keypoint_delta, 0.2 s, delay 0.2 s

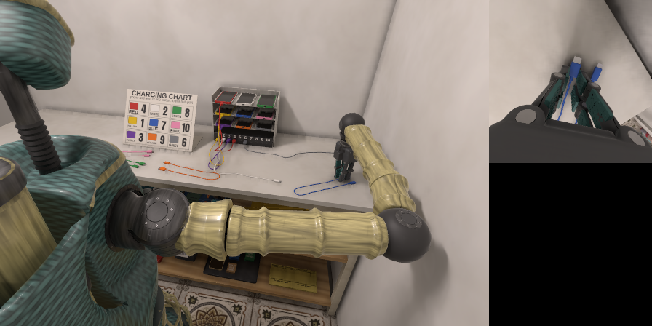R 423 610 882, 9 100 3, 33 0 -94, 15. Base. Camera 1392, 1 54 84, 100 -3 0

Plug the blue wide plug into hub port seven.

R449476526501501494500501514 B500500500
